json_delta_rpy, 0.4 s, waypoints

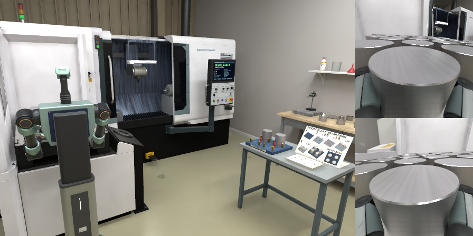R 755 -105 265, 89 44 14, 43 -90 7, 78, tips 0 -50 145, 12 45 145, -12 45 146. L 754 114 264, 89 -42 15, -42 -91 -7, 77, tips 0 50 144, 12 -44 145, -12 -44 145. Base. Camera -1629 166 926, 83 -50 -25, -51 -86 2

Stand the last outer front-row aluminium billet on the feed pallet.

{"right": {"position": {"x": -27.9, "y": -14.7, "z": 59.7}, "rotation": {"roll": 0.1, "pitch": -0.6, "yaw": 0.4}, "grip": 0.50, "thumb": {"thumb_x": 0.0, "thumb_y": 36.5, "thumb_z": -5.3}, "index": {"index_x": 0.0, "index_y": -27.5, "index_z": -2.9}, "middle": {"middle_x": 0.0, "middle_y": -27.1, "middle_z": -2.7}}, "left": {"position": {"x": -29.0, "y": 12.3, "z": 61.1}, "rotation": {"roll": 0.0, "pitch": -0.5, "yaw": -0.3}, "grip": 0.49, "thumb": {"thumb_x": 0.0, "thumb_y": -36.9, "thumb_z": -5.0}, "index": {"index_x": 0.0, "index_y": 27.4, "index_z": -3.1}, "middle": {"middle_x": 0.0, "middle_y": 27.2, "middle_z": -3.0}}, "base": {"forward": 0.3, "left": 0.0, "turn_left": 0.0}}
